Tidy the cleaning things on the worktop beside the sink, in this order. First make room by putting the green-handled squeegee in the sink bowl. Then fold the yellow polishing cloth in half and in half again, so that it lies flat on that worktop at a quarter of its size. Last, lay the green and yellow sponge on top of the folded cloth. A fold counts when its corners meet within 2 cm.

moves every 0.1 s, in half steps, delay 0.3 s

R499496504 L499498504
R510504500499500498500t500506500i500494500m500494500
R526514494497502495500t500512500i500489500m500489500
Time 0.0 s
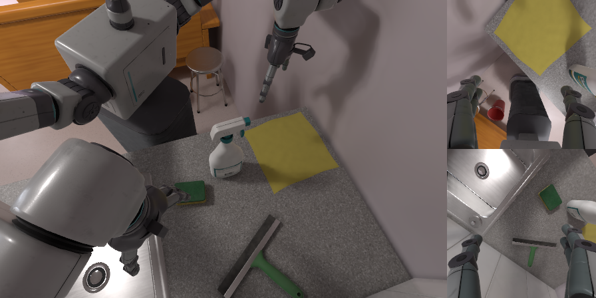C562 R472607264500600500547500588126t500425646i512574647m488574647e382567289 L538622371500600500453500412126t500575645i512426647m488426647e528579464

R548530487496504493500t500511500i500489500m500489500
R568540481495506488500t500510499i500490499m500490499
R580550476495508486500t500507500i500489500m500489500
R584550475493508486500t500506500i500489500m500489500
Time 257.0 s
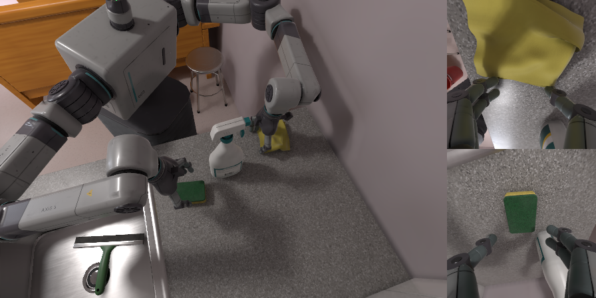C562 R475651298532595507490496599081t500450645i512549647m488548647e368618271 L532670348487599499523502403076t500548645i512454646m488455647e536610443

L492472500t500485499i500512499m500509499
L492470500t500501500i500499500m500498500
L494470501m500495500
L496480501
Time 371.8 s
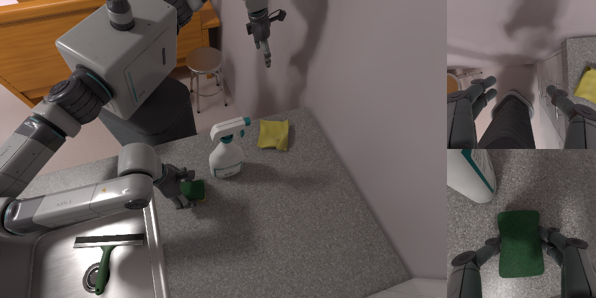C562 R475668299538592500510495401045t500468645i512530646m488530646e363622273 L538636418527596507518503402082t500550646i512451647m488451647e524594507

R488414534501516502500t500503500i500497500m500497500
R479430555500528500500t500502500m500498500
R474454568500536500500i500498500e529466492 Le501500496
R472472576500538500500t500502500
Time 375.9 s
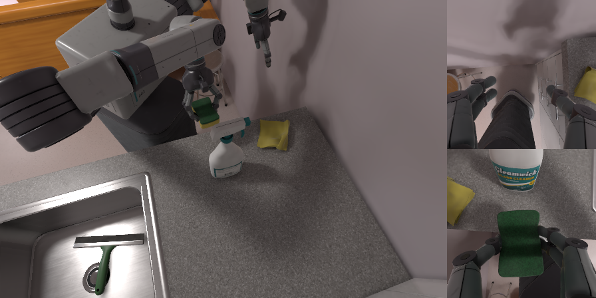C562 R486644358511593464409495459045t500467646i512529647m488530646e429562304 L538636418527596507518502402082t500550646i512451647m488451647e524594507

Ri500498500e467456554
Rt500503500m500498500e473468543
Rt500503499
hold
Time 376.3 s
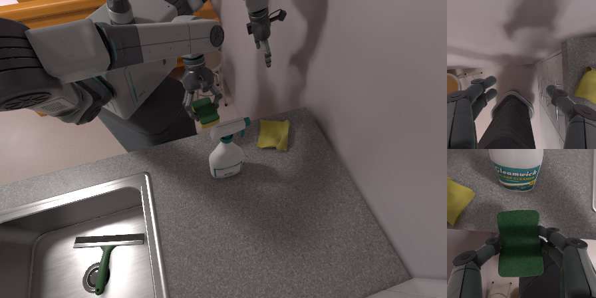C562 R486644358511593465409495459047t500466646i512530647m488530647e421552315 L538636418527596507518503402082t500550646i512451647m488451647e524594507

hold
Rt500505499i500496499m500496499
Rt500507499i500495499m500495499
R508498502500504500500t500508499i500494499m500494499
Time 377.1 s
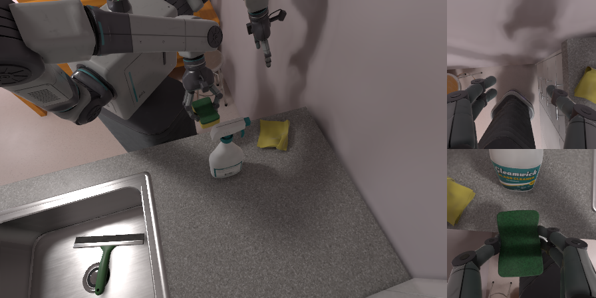C562 R487644358511593464408495461046t500466646i512530647m488530647e423551318 L538636418527596507518502402082t500550646i512451647m488451647e524594507

R605512507500536500500t500503500e608570511
R607512501498534500500i500498500m500498500e593558532
R602512495499532498500t500503500e576546545
R601514491499528496500t500504499e569546547
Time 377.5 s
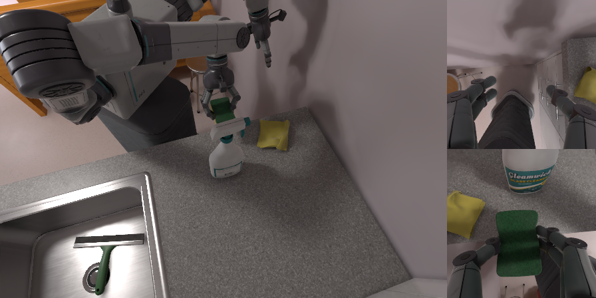C562 R502646360504593463403496478046t500467646i512530647m488530647e438559317 L538636418527596507518502402082t500550646i512451647m488451647e524594507

R600516485500524498500i500496499e564552544
R587514482500520498500t500505499m500496499
R566512483499514498500
R538504488t500506499i500495499m500495499
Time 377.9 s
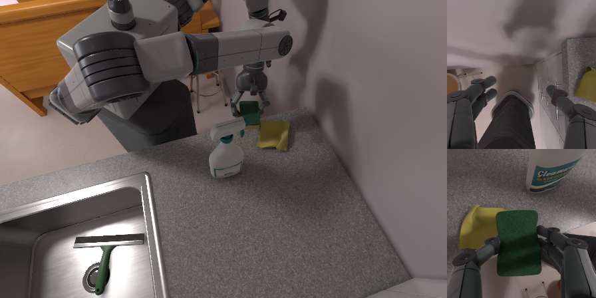C562 R526649359495592462400496503049t500465646i512531647m488531647e458572327 L538636419527596507518502402082t500550646i512451647m488451647e524594507

R514500493500502498500
hold
R496496499500500498500
hold
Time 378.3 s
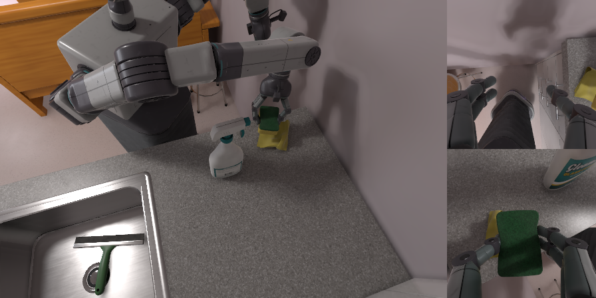C562 R539652356491592463401496512048t500466646i512530647m488531647e463578331 L539636418527596507518502402082t500550646i512451647m488451647e524594507

R503506497
R512524493t500505499
R515540489i500496499
R515546489
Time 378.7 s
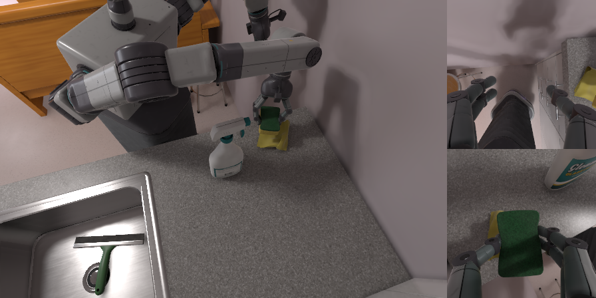C562 R539652356492593463401496512047t500466646i512530647m488530647e464578331 L538636418527596507518502402082t500550646i512451647m488451647e524594507

R508540492m500496500e520538494
R500532498e518534494
R498522500i500497500e512526495
R498516500t500504500e508516500
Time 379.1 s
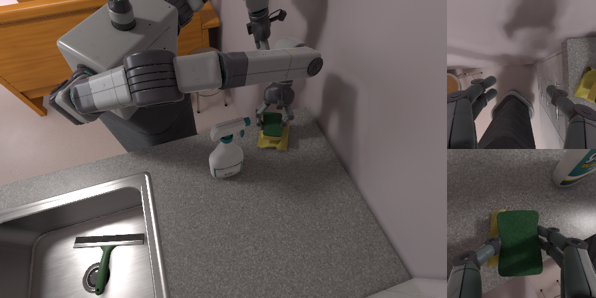C562 R542660354492593463401496512047t500466646i512530647m488530647e467584331 L538636418527596507518502402082t500550646i512451647m488451647e524594507

R496514499m500497499e508516500
Rt500503499
Rt500503499
Ri500497499
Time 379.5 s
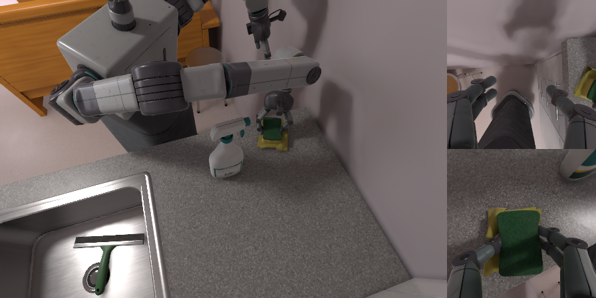C562 R543665354492593463401496512047t500466646i512531647m488531647e468586329 L538636418527596507518502402082t500550646i512451647m488451647e524593507

Rt500506499i500495499m500496499
Rt500508499i500494499m500495499
Rt500510499i500492499m500493499
Ri500493499
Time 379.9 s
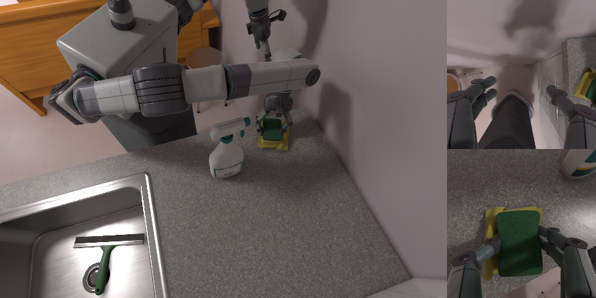C562 R543666354492593463401496512049t500465645i512531647m488531647e468587329 L538636418527596507518502402082t500550646i512451647m488451647e524594507

Rt500506499i500495499m500495499
Rt500504499i500496499m500496499
Rt500499500i500502500m500502500
Rt500491500i500511500m500511500
Rt500487500i500515500m500515500
Rt500488500i500513500m500513500
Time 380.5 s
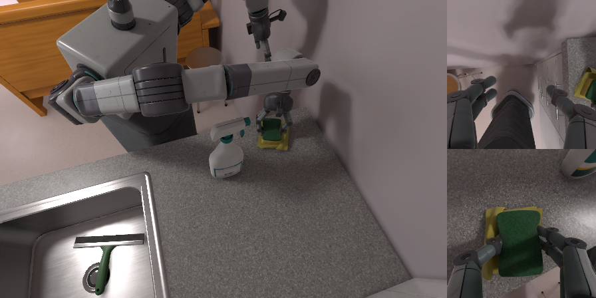C562 R543666354492593463401496512044t500468645i512529647m488529647e468587329 L538636418527596507518502402082t500550646i512451647m488451647e524594507

Ri500509499
Rt500497500i500503500m500503500
hold
Rt500501500
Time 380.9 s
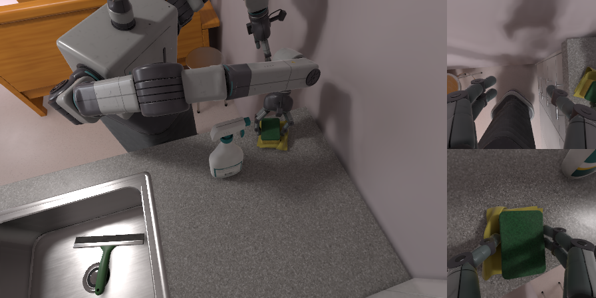C562 R543666354492593463401496512072t500455646i512544647m488544647e468587329 L538636418527596507518502402082t500550646i512451647m488451647e524594507

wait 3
R496496499
R494496501
hold
R494498501
hold
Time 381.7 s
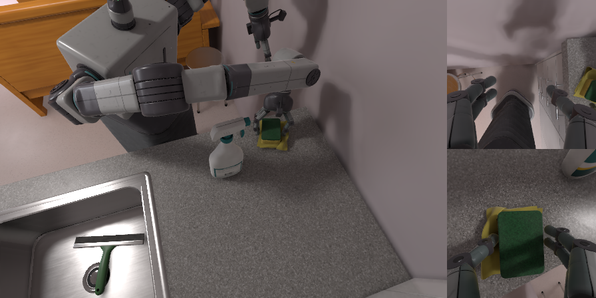C562 R543666354492593463401496512074t500454646i512545647m488545647e468587329 L538636418527596507518502402082t500550646i512451647m488451647e524594507

hold
R496492499
R496476499
R494458499
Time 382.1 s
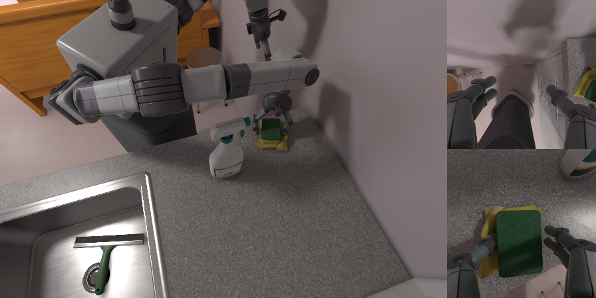C562 R542666354492593463401496512074t500454646i512545647m488545647e468586329 L538636418527596507518502402082t500550646i512451647m488451647e524594507

R487442501
R474430506
R456416514
R444416520
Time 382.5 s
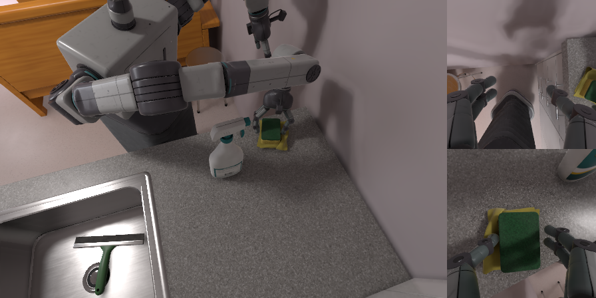C562 R542661354492593463401497512074t500454646i512545647m488545647e466583329 L538636418527596507518502402082t500550646i512451647m488451647e524594507

R449430517
R462452512
R483476504
R494492501
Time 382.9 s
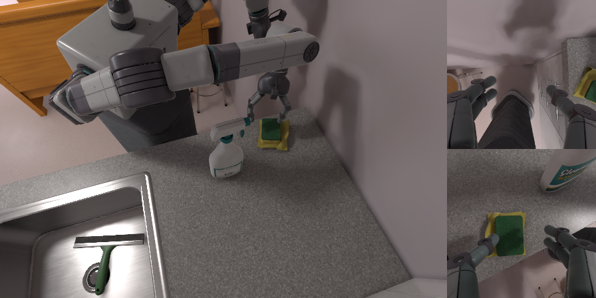C562 R533645357493593463401497512074t500454646i512545647m488545647e459574326 L538636418527596507518502402082t500550646i512451647m488451647e524594507

hold
hold
R477496501500496500500
R456494502500492500500
